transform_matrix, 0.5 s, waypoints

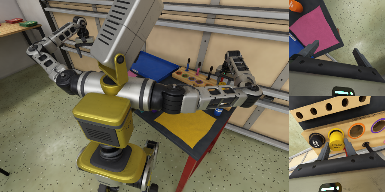R 487 -501 86, 15 -8 -99, 48 88 0, 45. L 426 384 222, 0 0 -100, -36 93 0, 110. Base. Camera -349 -238 648, 72 22 -66, 27 -96 -3
right matrix: -0.865 0.478 0.151 0.487 0.471 0.878 -0.082 -0.501 -0.172 0.000 -0.985 0.086; gripper: 0.045
left matrix: -0.932 -0.363 0.002 0.426 -0.363 0.932 -0.002 0.384 -0.001 -0.003 -1.000 0.222; gripper: 0.110
base: 0.000 0.000 0.000

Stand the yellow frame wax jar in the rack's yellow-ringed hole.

right matrix: -0.865 0.478 0.151 0.486 0.471 0.878 -0.081 -0.501 -0.171 0.001 -0.985 0.068; gripper: 0.040
